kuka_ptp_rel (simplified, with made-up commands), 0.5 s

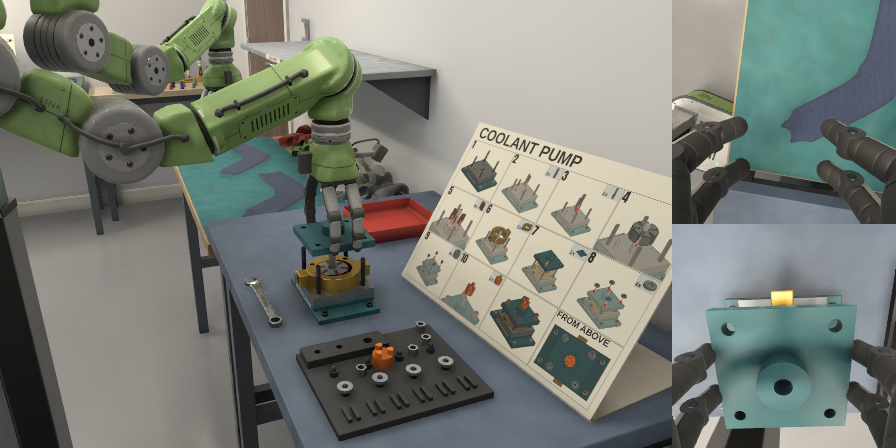R joints -20 -8 53 64 127 139 -135, 481 -54 121, 0 0 -100, 20 -98 0, 97, tips 19 -57 147, 18 56 147, -18 56 147, -18 -57 147. L joints 59 -12 68 57 121 147 -96, 296 561 170, 0 0 -100, 92 39 0, 55, tips 19 35 146, 18 -36 146, -18 -35 147, -18 35 146. Torso joints 843. Base. Camera 369 -899 481, 13 92 -38, 99 -14 -1

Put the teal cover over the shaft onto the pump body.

R: PTP_REL {A1 0.03, A2 0.48, A3 -1.86, A4 0.33, A5 1.43, A6 -1.97, A7 1.40}
R: GRIP(82.6)
